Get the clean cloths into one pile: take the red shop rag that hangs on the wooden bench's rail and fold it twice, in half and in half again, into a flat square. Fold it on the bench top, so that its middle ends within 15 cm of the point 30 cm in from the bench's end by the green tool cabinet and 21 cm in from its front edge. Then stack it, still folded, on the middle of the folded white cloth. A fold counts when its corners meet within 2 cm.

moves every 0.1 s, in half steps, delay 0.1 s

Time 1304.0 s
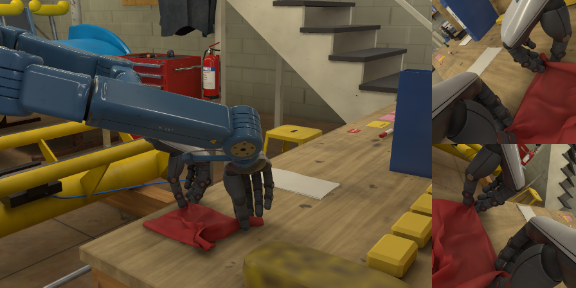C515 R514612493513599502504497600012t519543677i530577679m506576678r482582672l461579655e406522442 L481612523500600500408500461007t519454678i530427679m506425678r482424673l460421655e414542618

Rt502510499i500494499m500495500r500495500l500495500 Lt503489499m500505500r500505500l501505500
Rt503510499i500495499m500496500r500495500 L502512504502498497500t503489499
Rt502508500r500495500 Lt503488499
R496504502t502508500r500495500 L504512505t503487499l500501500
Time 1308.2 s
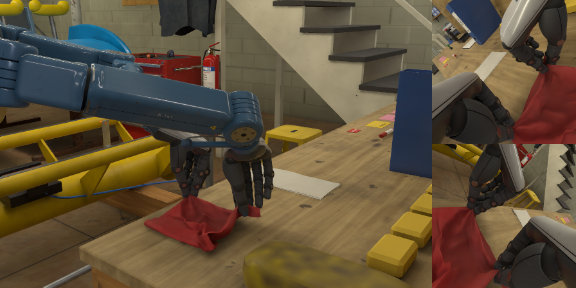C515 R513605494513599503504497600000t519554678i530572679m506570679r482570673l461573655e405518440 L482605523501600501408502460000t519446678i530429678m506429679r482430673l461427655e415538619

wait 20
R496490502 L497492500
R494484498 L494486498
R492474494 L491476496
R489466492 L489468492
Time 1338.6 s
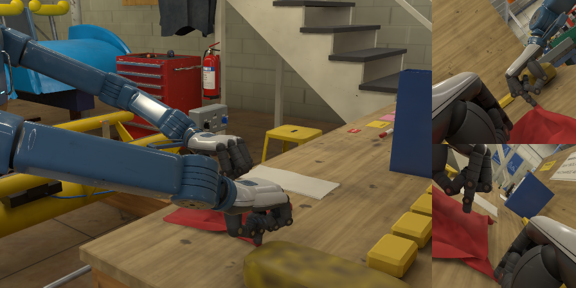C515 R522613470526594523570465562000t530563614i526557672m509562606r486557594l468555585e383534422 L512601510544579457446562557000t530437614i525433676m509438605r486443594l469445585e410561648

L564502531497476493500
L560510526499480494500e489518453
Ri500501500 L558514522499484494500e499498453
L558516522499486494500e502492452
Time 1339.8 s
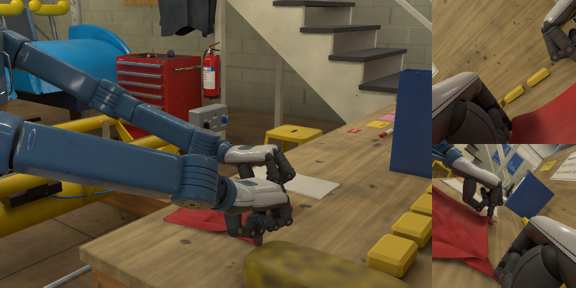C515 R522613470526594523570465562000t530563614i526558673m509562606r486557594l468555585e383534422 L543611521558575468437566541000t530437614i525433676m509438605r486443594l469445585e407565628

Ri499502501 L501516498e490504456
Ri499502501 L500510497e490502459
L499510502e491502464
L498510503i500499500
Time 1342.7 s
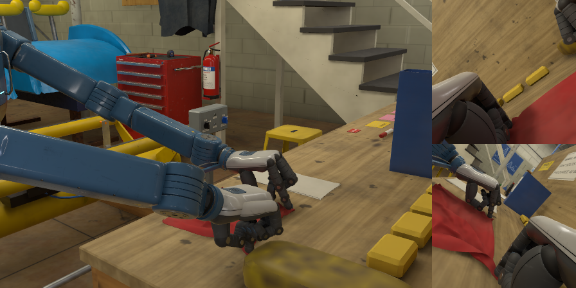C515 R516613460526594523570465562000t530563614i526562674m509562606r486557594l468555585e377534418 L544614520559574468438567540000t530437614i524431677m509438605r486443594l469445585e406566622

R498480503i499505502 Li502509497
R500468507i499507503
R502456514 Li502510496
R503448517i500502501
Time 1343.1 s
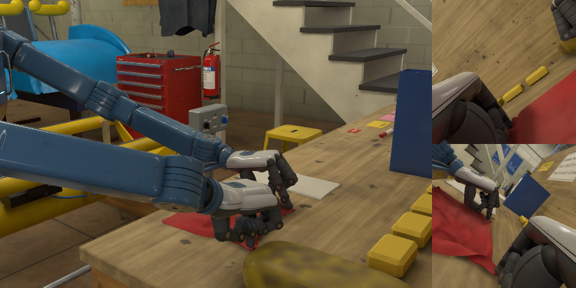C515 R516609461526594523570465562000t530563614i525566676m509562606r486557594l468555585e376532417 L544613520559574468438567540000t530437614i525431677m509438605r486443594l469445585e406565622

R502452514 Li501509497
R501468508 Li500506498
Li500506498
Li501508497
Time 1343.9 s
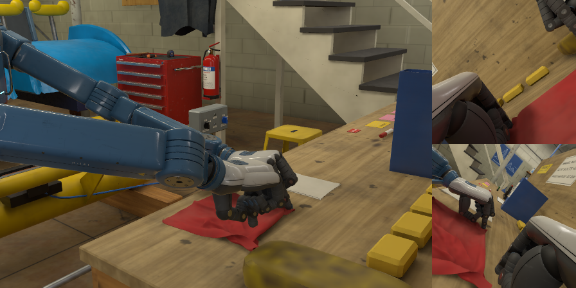C515 R517600463526594523570465562000t530563614i525567676m509562606r486557594l468555585e376529416 L544614520559574468438567540000t530437614i524431677m509438605r486443594l469445585e406565622

R492512549 Li501510496
R491516560e517502510
R492514559
R492512559 Li502511496
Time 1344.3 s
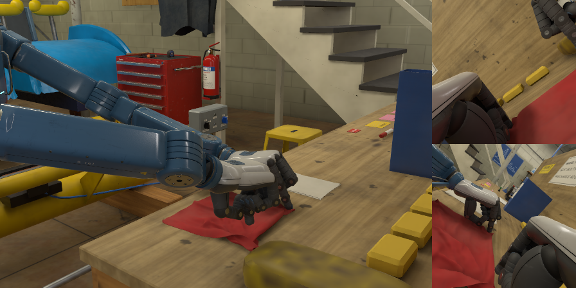C515 R516604473526594523570465562000t530563614i525567676m509562606r486557594l468555585e377529417 L544614520559574468438567540000t530437614i524431677m509438605r486443594l469445585e406565622

R491514553 Li502512496
R495518534
R498522513 Li502511496
R499524502
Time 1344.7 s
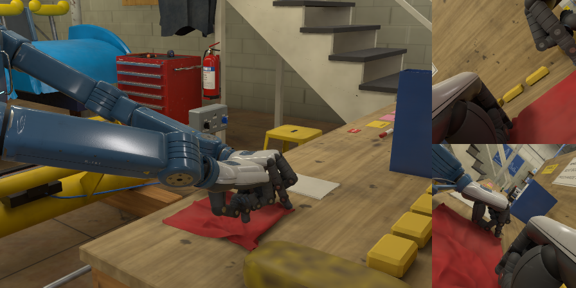C515 R515608482526594522570466562000t530563614i525567676m509562606r486557594l468555585e379529418 L544613520559574468438567540000t530437614i524433677m509438605r486443594l469445585e406565622

R499524502
R499518502
R499506502
R499502502 Li501509497
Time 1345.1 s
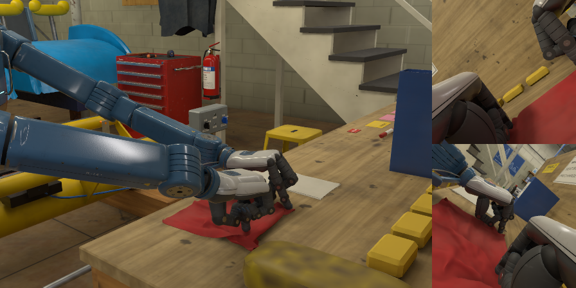C515 R515613482526594523570465562000t530563614i525567676m509562606r486557594l468555585e379532419 L544613520559574468438567540000t530437614i525433677m509438605r486443594l469445585e406565622

R497504500
R494502495
R488498489e498500499
R486496485e497500498
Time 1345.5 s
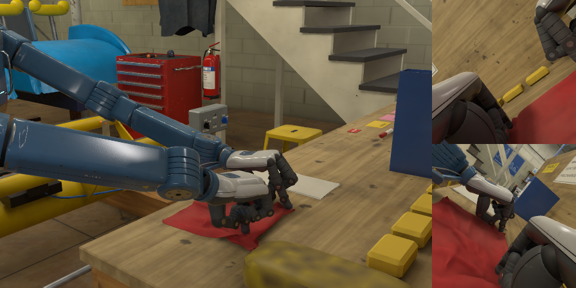C515 R514613481526594523570465562000t530563614i525567676m509562606r486557594l468555585e379533419 L544613520559574468438567540000t530437614i524433677m509438605r486443594l469445585e406565622

R486496485e497504498 Li501508497
R486500485
R488498486
R488496486
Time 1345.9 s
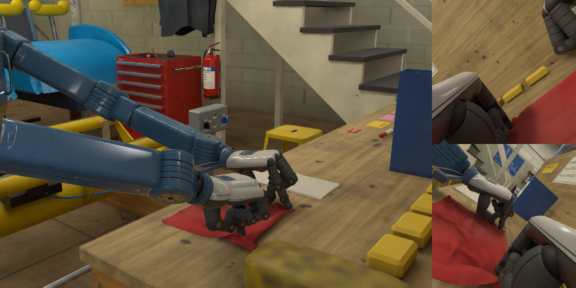C515 R511613477527594522570465562000t530563614i525567677m509562606r486557594l468555585e376532417 L544613520559574468438567540000t530437614i524432677m509438605r486443594l469445585e406565622

R488498486
R489500485
R486500485 Li501507497
R486498485
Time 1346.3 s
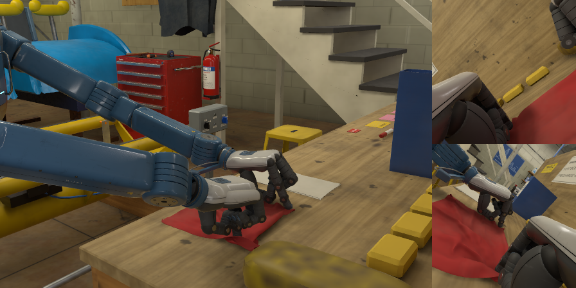C515 R509614474527594523570465562000t530563614i525567677m509562606r486557594l468555585e373532415 L544613520559574468438567540000t530437614i524432677m509438605r486443594l469445585e406565622

R489496485
R489498485 Li501505498
R486498485
R485498487
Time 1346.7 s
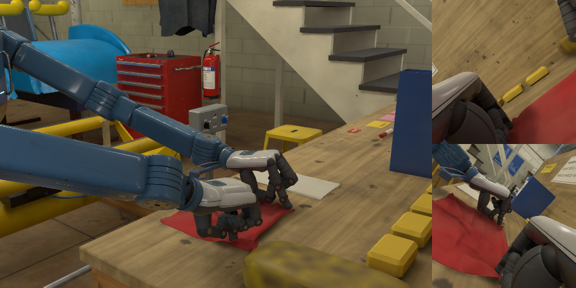C515 R507614470527594522570465562000t530563614i525567677m509562606r486557594l468555585e370532414 L544613520559574468438567540000t530438614i525433676m509438605r486443594l469445585e406565622

R489498487
R493498493 Li500504498
hold
hold
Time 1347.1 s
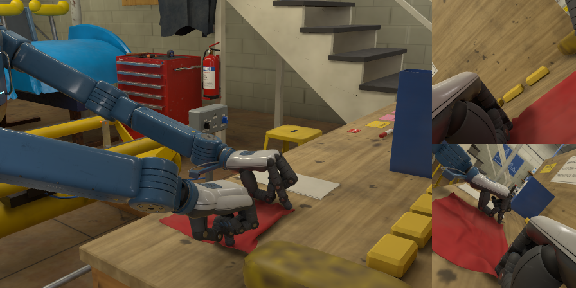C515 R505613467527594523570465562000t530563614i525567677m509562606r486557594l468555585e368532413 L544613520559574468438567540000t530438614i525433676m509438605r486443594l469445585e406565622

Li500503499
hold
Li500502499
hold
R497498500 Li500502499
R493498493 Li500501500
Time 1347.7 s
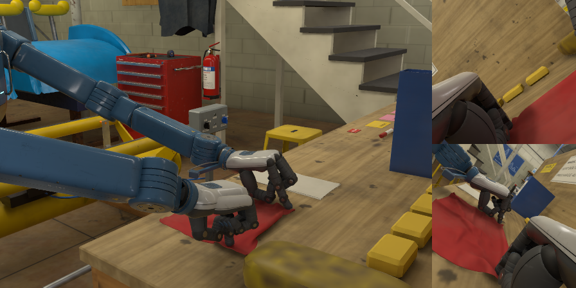C515 R505613467526594523570465562000t530563614i525567677m509562606r486557594l468555585e368532413 L544613520559574468438567540000t530437614i524432677m509438605r486443594l469445585e406565622

R488498486 Li499500500
R486498485
R487498488 Li500502499
R488498486
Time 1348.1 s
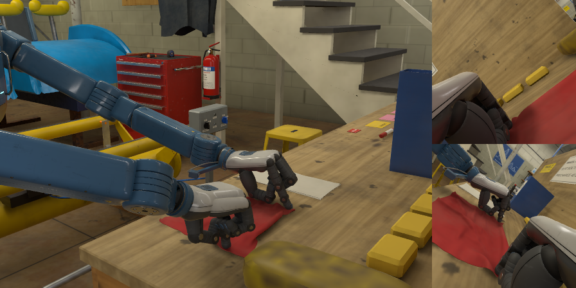C515 R502613464527594523570465562000t530563614i525567677m509562606r486557594l468555585e366532411 L544614520559574468437567540000t530437614i524431677m509438605r486443594l469445585e406565622

R489498485 Li500502499
R489498485i499502501 Li499500500
R490496490 Li499499500
R494486495i500501500
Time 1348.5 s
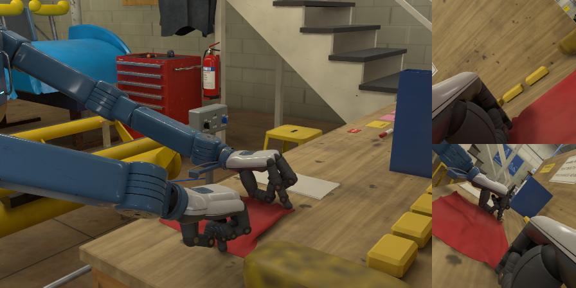C515 R500613461527594522570465562000t530563614i524568677m509562606r486557594l468555585e363531410 L544614520559574468437567540000t530437614i524431677m509438605r486443594l469445585e406565622

R497478500e504488501 Li500501499
R500474500 Li499499500
R510474507497500500500i500499500
R529474521490500497500i500498500 Li499497500
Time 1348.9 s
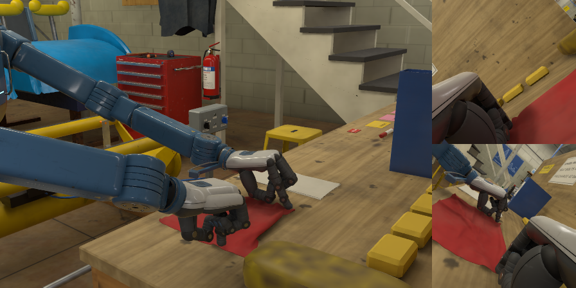C515 R500609460527594522570465562000t530563614i525568677m509562606r486557594l468555585e362529409 L544613520559574468437567540000t530437614i524431677m509438605r486443594l469445585e406565622

R548476537483500493500i500499500
R556484543480500490500
R556494543480502490500i500501500 Li499496501
R555496540480502490500
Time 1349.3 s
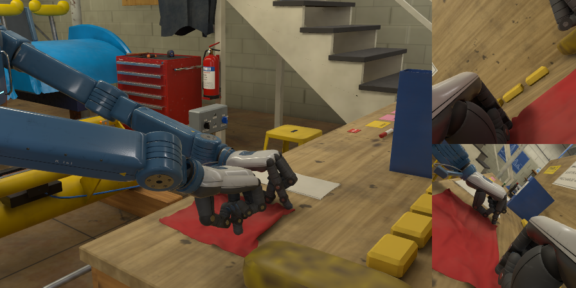C515 R511606467531594511569469566000t530563614i525568677m509562606r486557594l468555585e370527413 L544614520559574468437567540000t530437614i524431677m509438605r486443594l469445585e406565622

R545500533481500492500
R523510519e535496520
R505522506e516506512
R497526500 L498508503
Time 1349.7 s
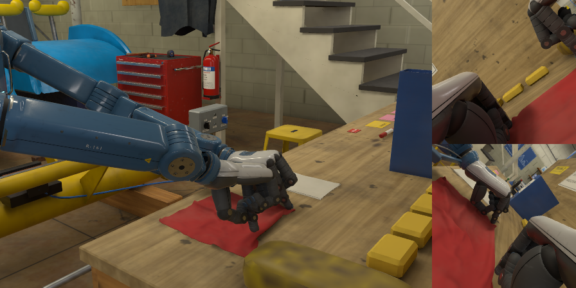C515 R519608472535594502568473569000t530562614i525565676m509562606r486557594l468555585e379525418 L544614520559574468437567540000t530437614i524429678m509438605r486443594l469445585e406565622

R496524502i499502501
R498516503
R500506503 L498508506
R499504502i500501500
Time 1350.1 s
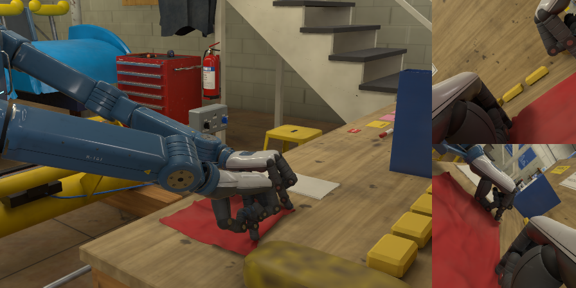C515 R519612472535594502567473569000t530563614i525567676m509562606r486557594l468555585e379527418 L544614520559574468437567540000t530437614i524429678m509438605r486443594l469445585e406565622

R499504502
hold
hold
Ri500499500
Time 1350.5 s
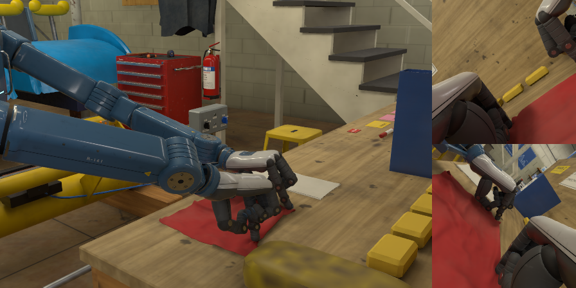C515 R519613472535594502568473569000t530563614i525567676m509562606r486557594l468555585e380528419 L544614520559574468438567540000t530437614i524429678m509438605r486443594l469445585e406566622

hold
R494500495i499500500
R491498486i500501500
R487498481
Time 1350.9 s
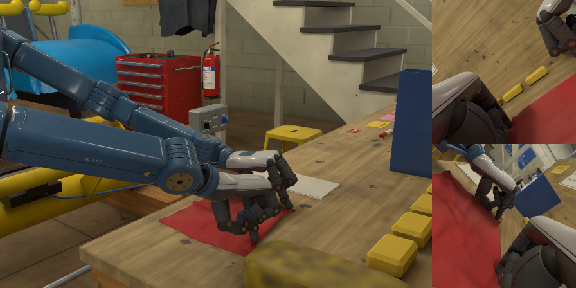C515 R518613471535594502568473569000t530563614i524568677m509562606r486557594l468555585e379528418 L544614520559574468437567540000t530437614i524429678m509438605r486443594l469445585e406566622

R487498481
R487498481i500498500
R487500481i500497499
R487500481
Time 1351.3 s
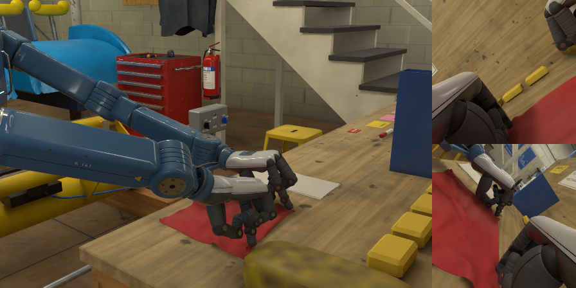C515 R516613466535594502568473569000t530563614i524569677m509562606r486557594l468555585e376528416 L544614520559574468437567540000t530437614i524429678m509438605r486443594l469445585e406566622

R487498481
R486498478i501496498
R488498479i501495498
R487498481
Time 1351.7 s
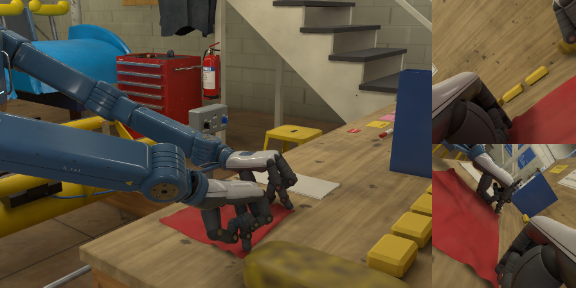C515 R513613461535594502568473569000t530563614i525567676m509562606r486557594l468555585e372529414 L544614520559574468437567540000t530437614i524429678m509438605r486443594l469445585e406566622

R487498481i501496498
R487500481i501496498
R487500481i500496498
R487498481i500499500
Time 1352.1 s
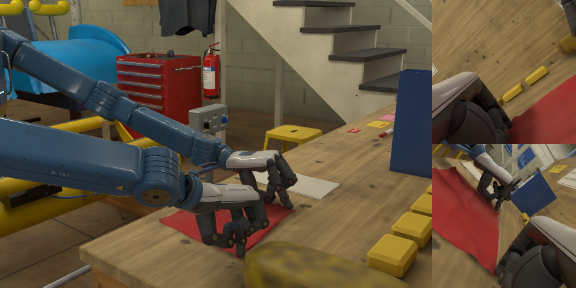C515 R510613457535594502567473569000t530563614i526563674m509562606r486557594l468555585e369529413 L544614520559574468438567540000t530437614i524429678m509438605r486443594l469445585e406566622

R488498479i500498499
R492494487i500500501 Li499499500
R496486495
R499480502i499503502
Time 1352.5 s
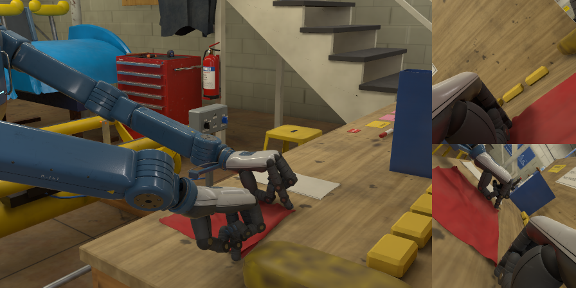C515 R508613453535594502567473569000t530563614i526562674m509562606r486557594l468555585e366529411 L544614520559574468437567540000t530437614i524429678m509438605r486443594l469445585e406566622

R498478503i499505502e506490502
R502476514
R510468524i499503501
R513468534
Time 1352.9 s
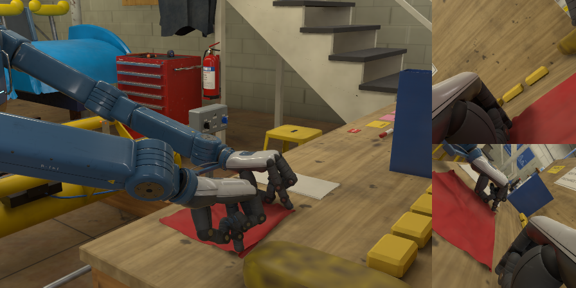C515 R509608454535594502567473569000t530563614i525567676m509562606r486557594l468555585e366526411 L544614520559574468437567540000t530437614i524429678m509438605r486443594l469445585e406565621

R513466534
R511466535
R513464534
R510474524
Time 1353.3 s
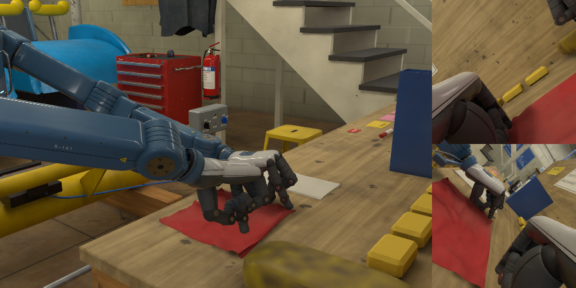C515 R512601461535594502568473569000t530563614i524568677m509562606r486557594l468555585e369524412 L544614520559574468437567540000t530437614i524429678m509438605r486443594l469445585e406565621

R503488512
hold
hold
hold
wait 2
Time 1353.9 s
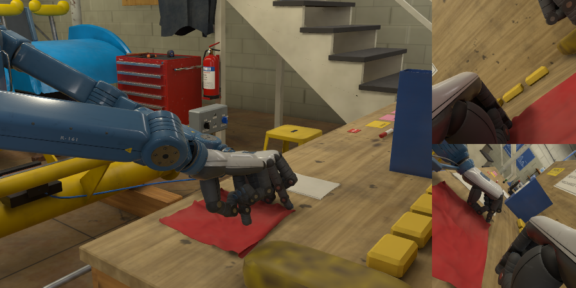C515 R513599464535594502568473569000t530563614i524568677m509562606r486557594l468555585e370523413 L544614520559574468437567540000t530437614i524429678m509438605r486443594l469445585e406565621

hold
R499500502
hold
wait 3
R488498513502502501500
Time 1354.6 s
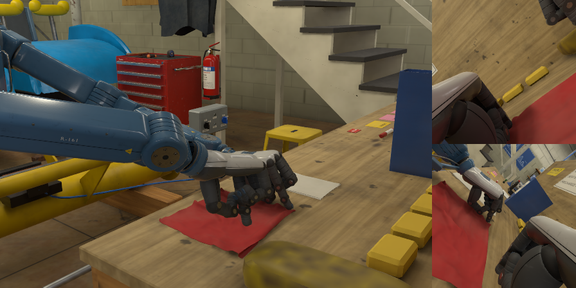C515 R513599463535594502568473569000t530563614i524568677m509562606r486557594l468555585e370523413 L544614520559574468437567540000t530437614i524429678m509438605r486443594l469445585e406565621

R477498525503502502500
R461500541505502504500
R446502555508504506500e484490491
R434504564510506507500e483484490
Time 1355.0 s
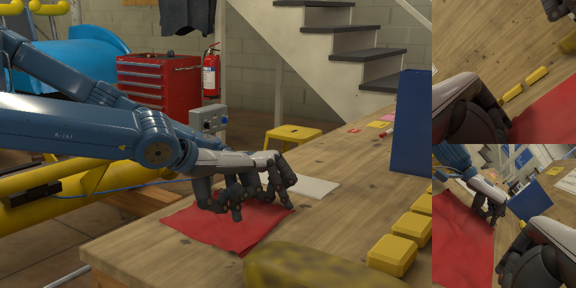C515 R507600470533594505569472566000t530563614i524568677m509562606r486557594l468555585e368522411 L544614520559574468437567540000t530437614i524429678m509438605r486443594l469445585e406565621

R432502567510504510500
R431504569510504510500
R433506570510504510500
R435506566510504510500
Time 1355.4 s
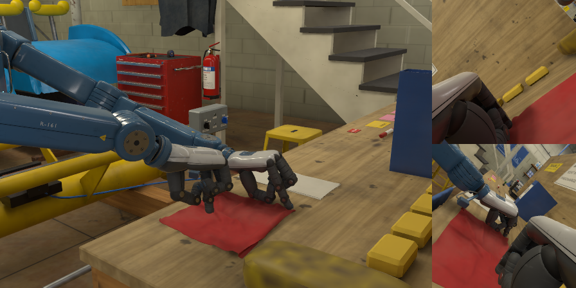C515 R492601484528595510574472561000t530563614i524568677m509562606r486557594l468555585e362519408 L544614520559574468438567540000t530437614i524429678m509438605r486443594l469445585e406566622

R438506562510504510500
R453504548508502506500
R469502532505500504500
R486500517
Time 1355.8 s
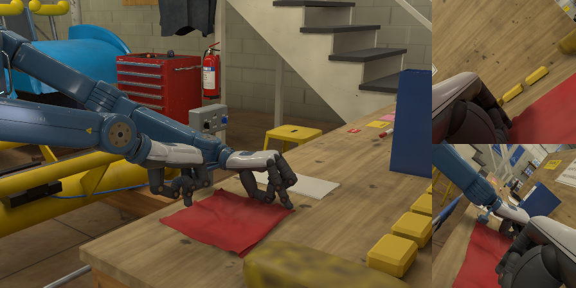C515 R480602495524596515577472558000t530563614i524568677m509562606r486557594l468555585e358520407 L544614520559574468438567540000t530437614i524429678m509438605r486443594l469445585e406566622

hold
R499498504502500501500
hold
hold
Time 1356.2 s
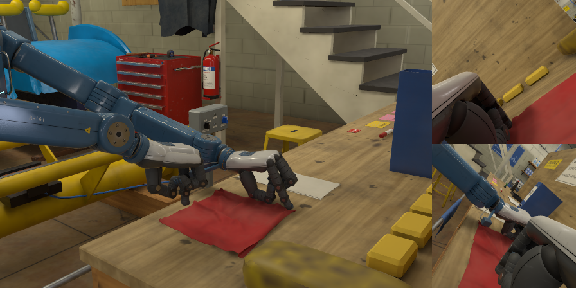C515 R479602497523596516577472557000t530563614i524568677m509562606r486557594l468555585e358520407 L544614520559574468438567540000t530437614i524429678m509438605r486443594l469445585e406566622

R491508506
R483520510
R478526514
R478524514
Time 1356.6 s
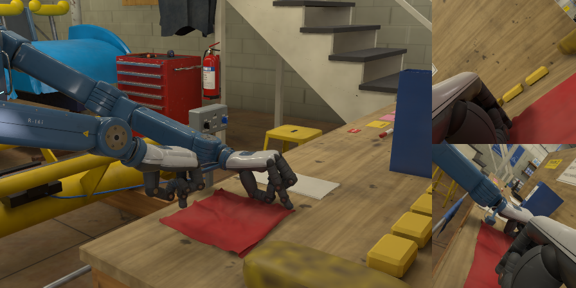C515 R477605498523596517577472557000t530563614i524568677m509562606r486557594l468555585e358520407 L544614520559574468438567540000t530437614i524429678m509438605r486443594l469445585e406566622

R479522512
R482522512
R489518509
R494512505
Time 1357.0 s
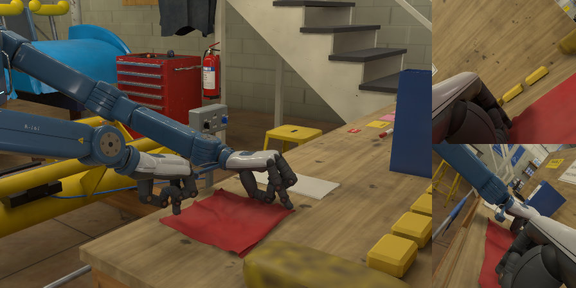C515 R473611500523596516577472557000t530563614i524568677m509562606r486557594l468555585e357522406 L544614520559574468438567540000t530437614i524429678m509438605r486443594l469445585e406566622

R498508503
R498508503
R498508503
R496506502 Li500499500
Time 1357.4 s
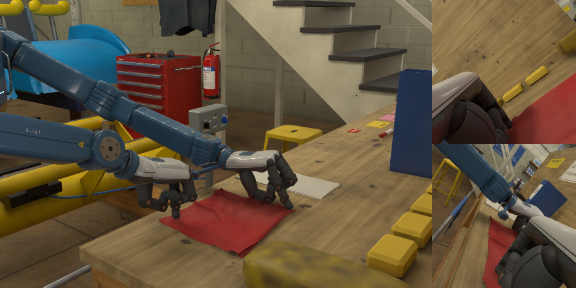C515 R473613500523596517577472557000t530563614i524568677m509562606r486557594l468555585e358523407 L544614520559574468438567540000t530437614i524429678m509438605r486443594l469445585e406566621

R490504500
R483500500
R478498499
R477500501 Li499498500
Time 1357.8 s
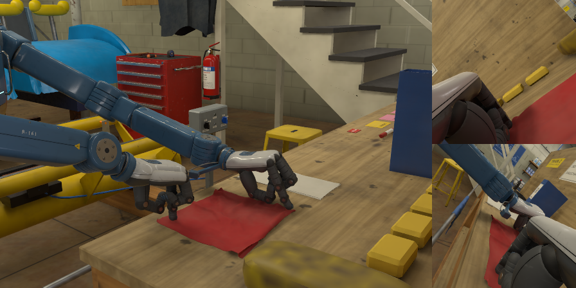C515 R471614500523596516577472557000t530563614i524568677m509562606r486557594l468555585e356523406 L544614520559574468438567540000t530437614i524429678m509438605r486443594l469445585e406566622

R477500501
R477500501
R477498501
R477498501
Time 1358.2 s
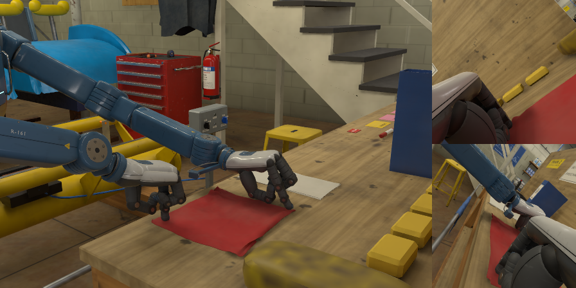C515 R466614499523596516577472557000t530563614i524568677m509562606r486557594l468555585e352523405 L544614520559574468438567540000t530437614i524429678m509438605r486443594l469445585e406566621

R477500501
R478500499 Li499498500
R477500501
R476500502 Li499497500
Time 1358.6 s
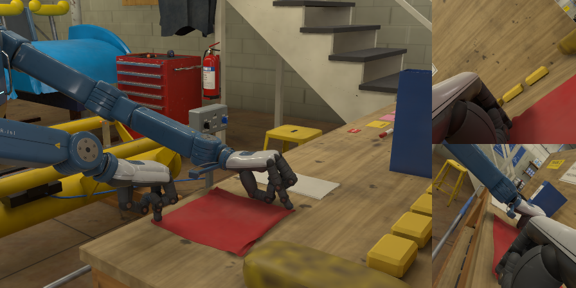C515 R461614498523596516577472557000t530563614i524568677m509562606r486557594l468555585e349522404 L544614520559574468438567540000t530437614i524429678m509438605r486443594l469445585e406566621

R477500501
R478500499
R477500501
R479498502
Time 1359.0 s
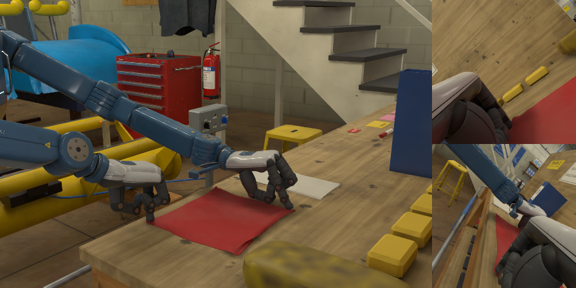C515 R457614498523596516577471557000t530563614i524568677m509562606r486557594l468555585e345521403 L544614520559574468438567540000t530437614i524429678m509438605r486443594l469445585e406566621

R487490501
R494482501i500499500
R498476503
R502476504
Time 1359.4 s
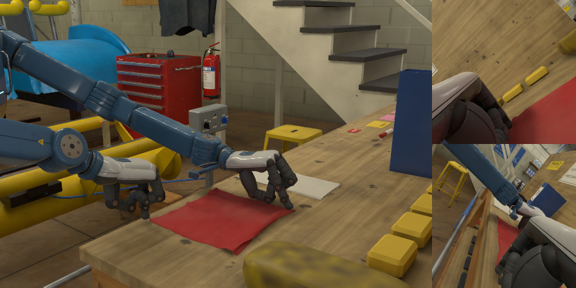C515 R455611498523596517577471557000t530563614i525567677m509562606r486557594l468555585e342520402 L544614520559574468438567540000t530437614i524429678m509438605r486443594l469445585e406566621

R518474498 Li499497501
R536472494
R545470493 Li499498500
R545470493
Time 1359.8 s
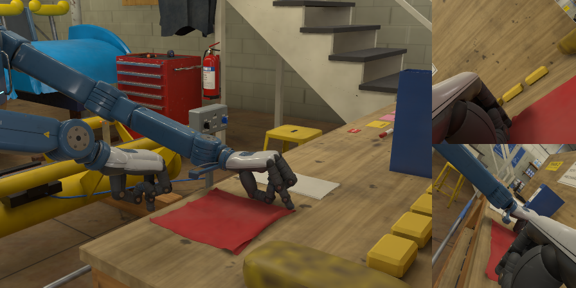C515 R460606497523596517577472557000t530563614i525566676m509562606r486557594l468555585e343520402 L544614520559574468437567540000t530437614i523425679m509438605r486443594l469445585e406566621

R543468492 Li500499500
R539470491e531494508 Li500503499
R524480495 Li501505498
Li501506498
